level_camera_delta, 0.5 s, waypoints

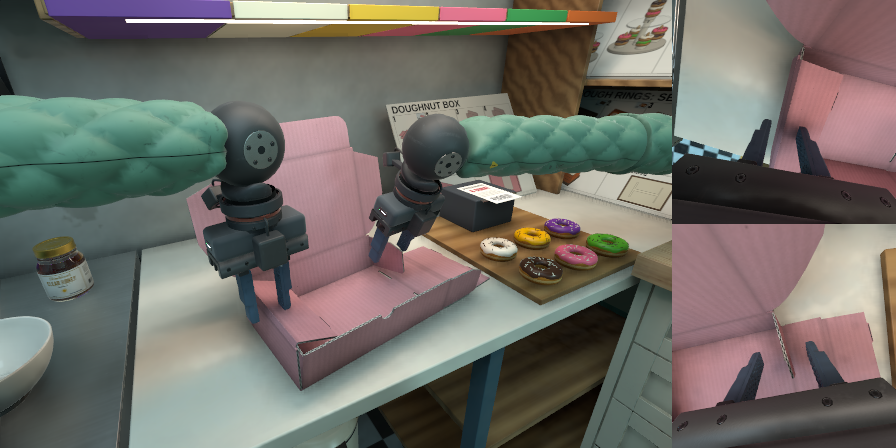R 82 296 552, -23 92 33, 82 0 57, 57. L -100 278 377, 1 100 0, 82 -1 57, 34. Base. Camera 354, -2 40 91, 100 4 0

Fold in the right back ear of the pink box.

R499505499501500500503 L499503500499500501500 B500500500
